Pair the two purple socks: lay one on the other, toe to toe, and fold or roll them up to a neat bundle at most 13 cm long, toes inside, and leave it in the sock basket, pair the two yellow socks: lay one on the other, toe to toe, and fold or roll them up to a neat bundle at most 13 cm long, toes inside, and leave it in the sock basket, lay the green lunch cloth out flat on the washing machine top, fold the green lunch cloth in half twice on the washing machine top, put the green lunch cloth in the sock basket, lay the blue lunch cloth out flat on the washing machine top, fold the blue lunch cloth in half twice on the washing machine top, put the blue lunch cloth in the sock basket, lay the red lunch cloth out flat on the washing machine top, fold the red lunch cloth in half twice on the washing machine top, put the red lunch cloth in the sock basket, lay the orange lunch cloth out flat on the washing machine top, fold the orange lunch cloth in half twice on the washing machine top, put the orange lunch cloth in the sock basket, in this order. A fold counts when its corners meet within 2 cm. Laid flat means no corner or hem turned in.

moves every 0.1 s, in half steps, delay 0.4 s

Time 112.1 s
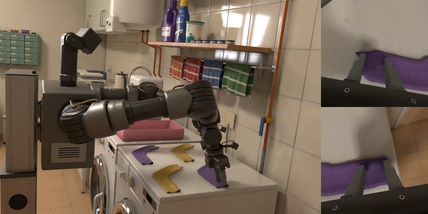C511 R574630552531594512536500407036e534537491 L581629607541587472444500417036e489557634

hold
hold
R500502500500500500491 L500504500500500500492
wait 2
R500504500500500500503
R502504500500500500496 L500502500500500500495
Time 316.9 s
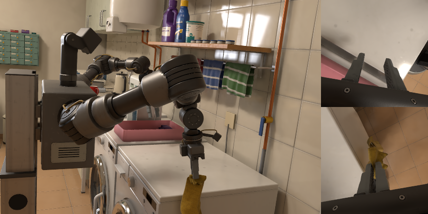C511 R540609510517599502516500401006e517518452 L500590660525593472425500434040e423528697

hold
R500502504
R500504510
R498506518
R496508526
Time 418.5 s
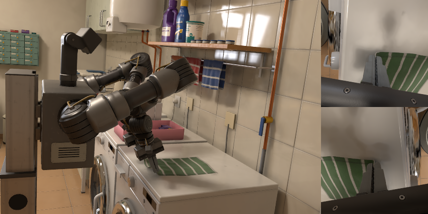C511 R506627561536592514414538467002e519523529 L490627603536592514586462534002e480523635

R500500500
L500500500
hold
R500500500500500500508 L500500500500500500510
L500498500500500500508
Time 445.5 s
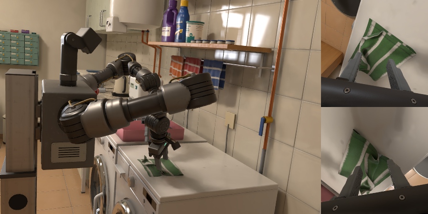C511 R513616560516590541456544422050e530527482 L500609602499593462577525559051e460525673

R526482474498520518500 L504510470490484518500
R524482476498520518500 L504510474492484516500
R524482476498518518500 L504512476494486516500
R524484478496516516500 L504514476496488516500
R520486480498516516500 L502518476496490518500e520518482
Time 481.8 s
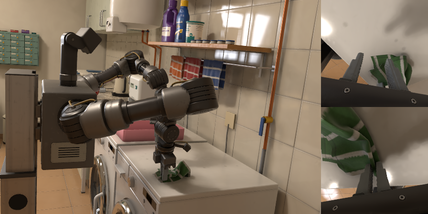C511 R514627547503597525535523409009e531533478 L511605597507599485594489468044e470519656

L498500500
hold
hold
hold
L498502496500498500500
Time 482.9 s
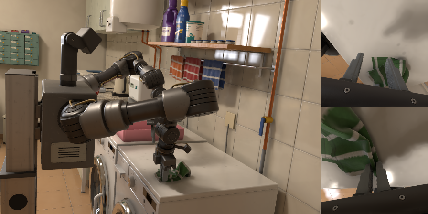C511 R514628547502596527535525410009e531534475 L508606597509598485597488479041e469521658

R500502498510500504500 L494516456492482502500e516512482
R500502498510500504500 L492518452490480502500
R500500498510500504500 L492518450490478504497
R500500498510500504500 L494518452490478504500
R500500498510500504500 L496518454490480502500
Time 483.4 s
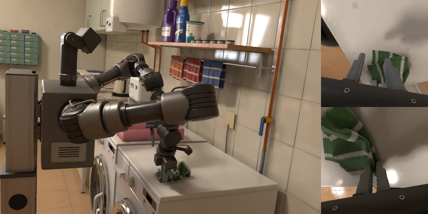C511 R515628546500594534534532412009e531537468 L507609589510598480599489493038e473524655

R500502498508500504500 L496520456490480502500
R500500500506500502500 L498518458492482502497
R500500500504500502500 L500520462492484504500
L502518468492486502500
R500500500502500500500 L504522472492486502500
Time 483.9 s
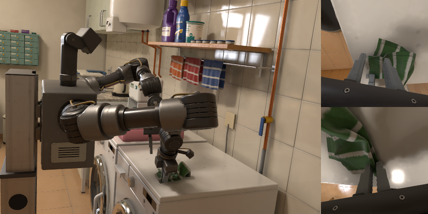C511 R515628546497591541533540414009e530541462 L506613578511596475599491510035e477528651

L504522474494488502500
L506526476494488504500
L506528476492488504500
L506530478494490502500e512528490
L504526482494490502500e510522486
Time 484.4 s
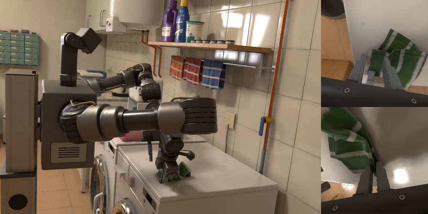C511 R515628546496589545532544416009e529543458 L506619568513594469596495526032e482536646

L502520486
L502512490496496502500
L502506496498498500500
hold
hold
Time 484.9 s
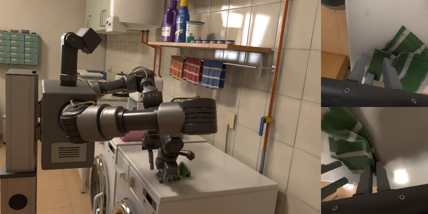C511 R515628546496589545532544416009e529543458 L507626562513593466594500535032e485542643

L498500500
hold
hold
L500502500
L500506500
L500510500
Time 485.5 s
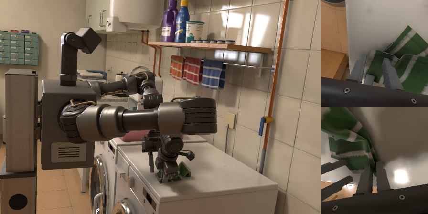C511 R515628546496589545532544416009e529543458 L507627561514593465593500536032e485543643

L500512500
L502510502
L502508502500500500495
L500504500
L498504500500500500491
L496504498
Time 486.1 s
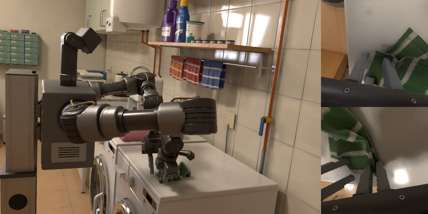C511 R515628546496589545532544416009e529543458 L507629561513593465593500536032e485545643

L496504500500500502495
L494504498
L496504498500500500493
L496504498
L496504500500500502497
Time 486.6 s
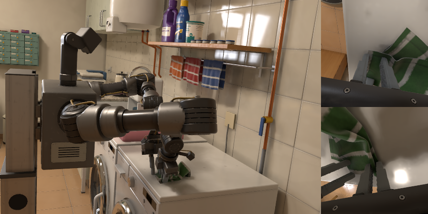C511 R515628546496589545532544416009e529543458 L508630562514592465593500536023e485545643

L494504500
L494504498500500502497
hold
L496504498
L496504500
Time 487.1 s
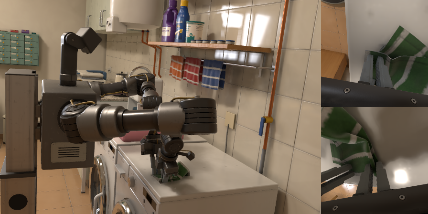C511 R515628546496589545532544416009e529543458 L507629561514593465593500536008e485545643

L494504500
hold
hold
hold
hold
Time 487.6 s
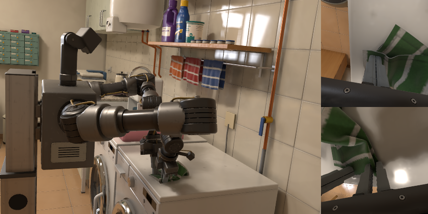C511 R515628546496589545532544416009e529543458 L506629561513593465593500536000e485545643

L502504502
L506504504
L510504506
L516504508
L518504510
L518504510
L516504508
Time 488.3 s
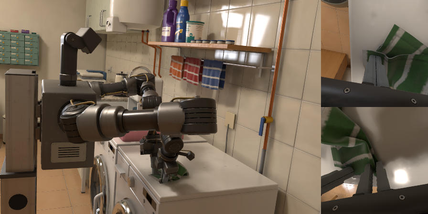C511 R515628546496589545532544416009e529543458 L506629561513593464593501536000e485546643

L512504508
L510500506
L506496504
L504490502
L502488500502500498510
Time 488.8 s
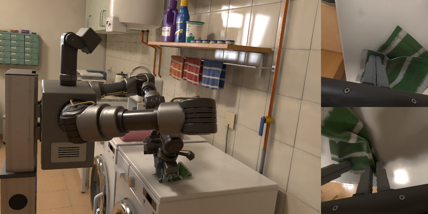C511 R515628546496589545532544416009e529543458 L510629563513593464593501536000e485546644

L500490500
L498496500504500498520
L498498498508500498500
L498500498510500496510
L498500496510498496500
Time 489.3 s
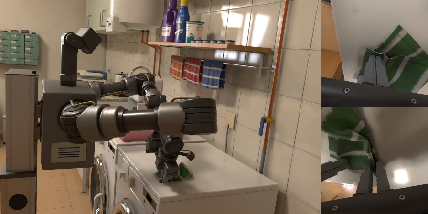C511 R515628546496589545532544416009e529543458 L512628564513593465593500536000e485545644

L498500498510498494510e504480468
L500498498510500496500
L500500498
L500500498504500498500
hold
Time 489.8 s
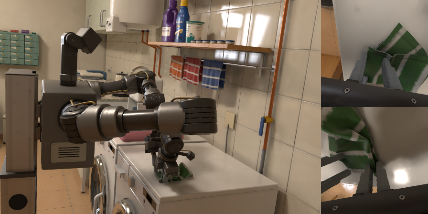C511 R515628546496589545532544416009e529543458 L511628563516594471593495536031e486542640

L500500502500500500500
hold
hold
L500500502502500498500
L502500504506500496497
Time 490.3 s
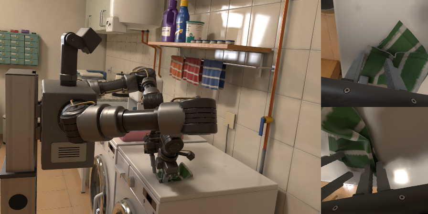C511 R515628546496589545532544416009e529543458 L511627563519595476593491536041e486539636

L504500506510498494500
L504502506512498494495
L502502504510500494500
L502502506508500496500
L502504504
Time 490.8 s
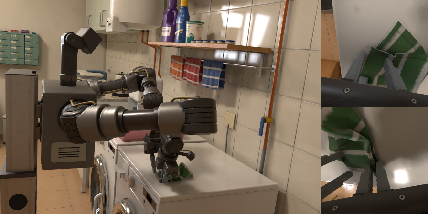C511 R515628546496589545532544416009e529543458 L511628564520596478593489536038e486538634

L502506502502500498500
L500508500
L498506500
R498500500 L496504500
R496500500 L494502500
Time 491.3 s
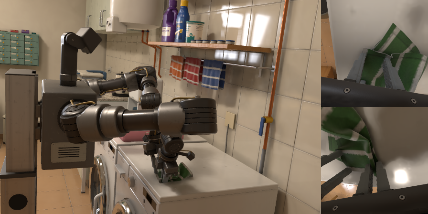C511 R515628546496589545532544416009e529543458 L512628565523596485592483536036e487537630

R494500500 L490502498
R492500498 L486500498
R490500498 L482500498
R490500496 L480500498
R490498498 L482500496
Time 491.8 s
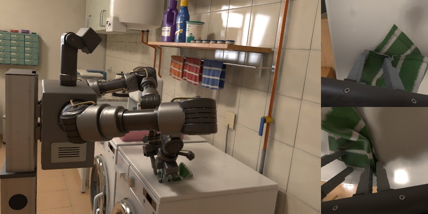C511 R514628546496589545532544416009e529543458 L511629565524596485592483536036e487537630

R490498498 L484500496
R492500498 L488500498
L490500498
R498500500
hold
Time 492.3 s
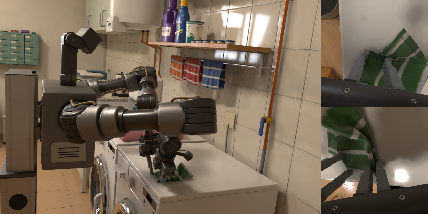C511 R512628545496589545532544416009e529543458 L507629564524596485592483536036e487537629

hold
L500502500498500504500
L500502500496500510500
L500504500496500512500
R500500500 L500504502496500512496
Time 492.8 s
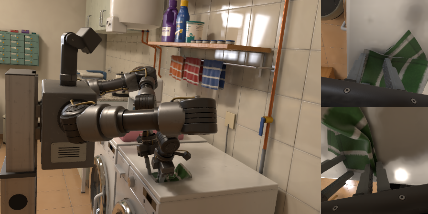C511 R511628545496589545532544416009e529543458 L506629563524596485592483536036e487537629

L498502500
L496502500498500504490
L494502498500500502493
L496502498500500502497
L496502498
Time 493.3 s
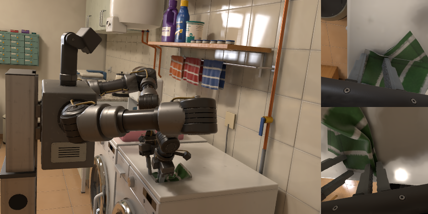C511 R511628545496589545532544416009e529543458 L506630564516597482593492536032e487539632

L496502498500500500490
L494502498500500500496
L494502500500500502497
L494502500
L496504500498500502492
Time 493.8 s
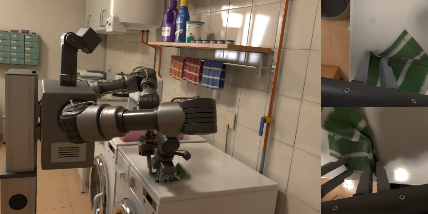C511 R511628545496589545532544416009e529543458 L505630563515597482593493536015e487539632

L496504498
L494504500500500502497
L494504498
L494504500e500496496
L494504500500498502500e500498498
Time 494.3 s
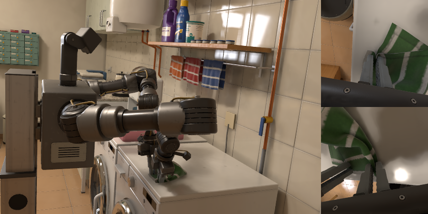C511 R511628545496589545532544416008e529543458 L504630563514597481593494536008e487539632

L494504500e500500498
L496504500500500502500e500502500
hold
L498504502
hold
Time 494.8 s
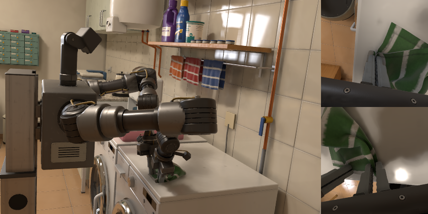C511 R511628545496589545532544416008e529543458 L503630562514597481593494537002e487539632

hold
R500496500 L500500502
R502490500 L500496504
R502484500 L504488506498500500500
R502478502 L506478506
R502472502 L506472508496500500500
R502468504 L506468508
R502466504e492468500 L506468508498500498500
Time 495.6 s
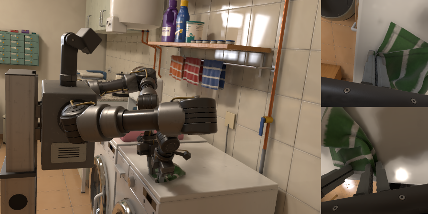C511 R511627545496589545532544416008e529542458 L503629562513597480593495536002e487538632

R502466506e492468502 L506468508
R500466506e492472502 L504468508
R500466506e492474502 L502466510
R500462508e490472502 L502462512
R500460510e490470504 L498460512
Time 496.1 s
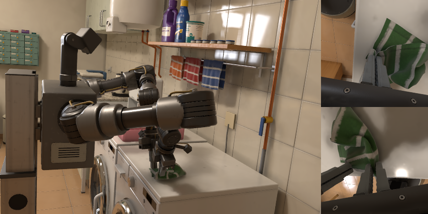C511 R512620546496589545532544416008e527536458 L504622564514596478593495536002e484534636

R498458512e490470506 L498458514
R498456514e490468508 L496458514
R498460514e490470508 L496460516
R498460516e490470510 L496460518
R496462518e490470514 L496462518
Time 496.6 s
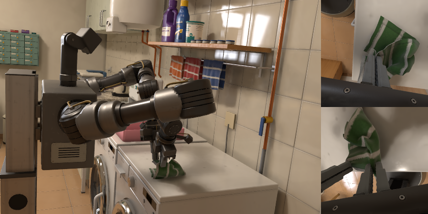C511 R512611548496589545532544416008e525529459 L505613566514596478593495536002e481527639

R496466518 L496468518
R496472518 L496474520
R496478518 L494480520
R494484522 L494484524
R494488526 L492488526
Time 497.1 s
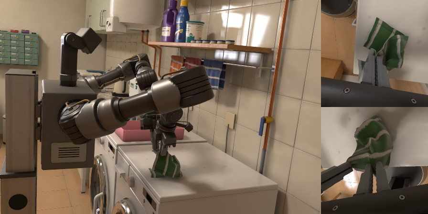C511 R511601552496589545532544416008e523521462 L504603570514596478593495536002e476521644

R492492530 L492492532
R490492532 L490492534
R490494532 L490494534
R490494530 L490494532e480492528
R494496524 L492496526
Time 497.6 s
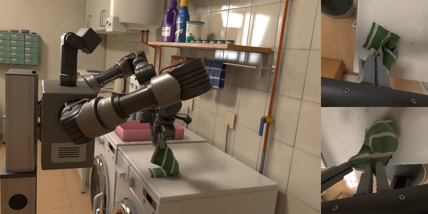C511 R510596558496589545532544416008e523518468 L503598576514596478593495536002e472519649

R496496516 L494498518
R498498506 L496500508
hold
hold
hold
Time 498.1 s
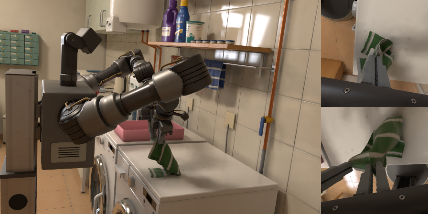C511 R507595566496589545532544416008e523516476 L500597583514596478593495536002e468518656

hold
hold
hold
hold
hold
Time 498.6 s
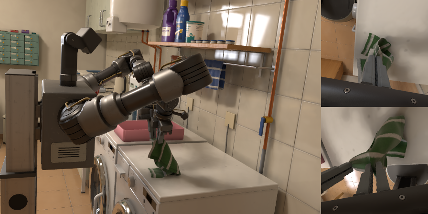C511 R507595566496589545532544416008e523516476 L500597584514596478593495536002e468518656

hold
R498502504 L500500506
R498502510 L498502510
R498504518 L498504520
R498504524 L496504528
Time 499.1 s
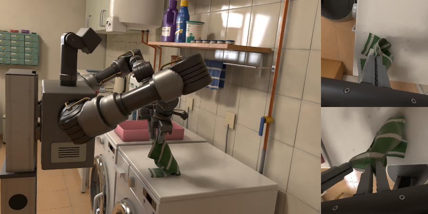C511 R507595566496589545532544416008e523516476 L500597584514596478593495536002e468518656

R496506532e502496536 L496506534
R494506538e502496542 L494508540
R494508544e502498548 L492510544
R494510546e502502548 L492510546
R492510546e502504550 L492510548
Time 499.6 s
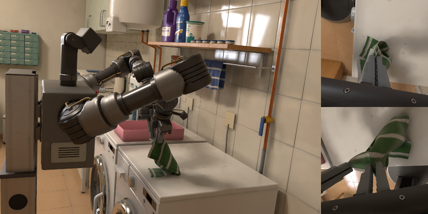C511 R507596571496589545532544416008e524516482 L500598589514596478593495536002e466519661

R492512544e502504548 L492510546
R492512542 L490512544
R492514538 L490514540
R492514536 L490514536
R492516532 L490516534
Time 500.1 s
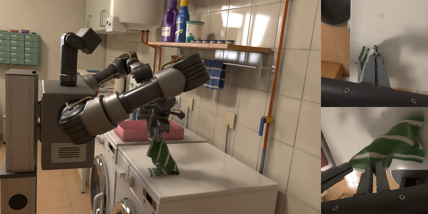C511 R505598583496589545532544416008e525516495 L498600600514596478593495536002e460522670

R490520530 L490522534
R490524530 L490526532
R492528532 L490528532
R492532530 L490530532e484516522
R492532530 L490532532
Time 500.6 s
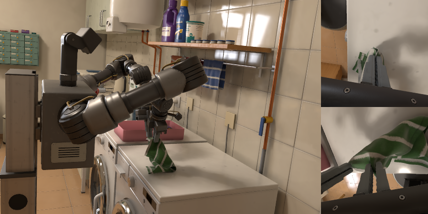C511 R503602591496589545532544416008e525518503 L496604609514596478593495536002e456525676

R490532528 L490530530
R490530528 L490528530
R490528526e496516534 L490528530
R488528526e494516536 L488528528
R488528526e494518534 L488528528
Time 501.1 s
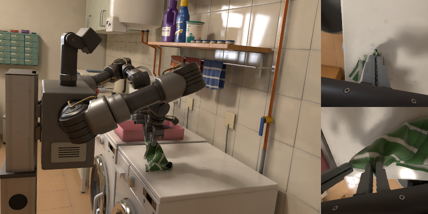C511 R501610600496589545532544416008e525524515 L493612617514596478593495536002e451531684

R488530526e496522534 L486528528
R488530528e494522536 L486530530
R486530528e494522534 L486530530
R486530526e492522534 L484530530
R486528524 L486528526
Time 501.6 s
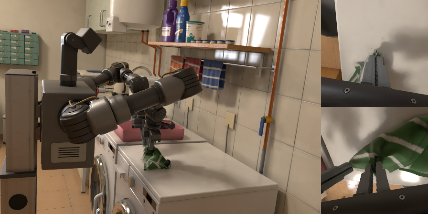C511 R498617607496589545532544416008e524529524 L490619625514596478593495536002e447537689

R488526524 L486524524
R488524520 L488522522
R492518516 L490518520
R494514510 L494514514
R496510506 L494508508
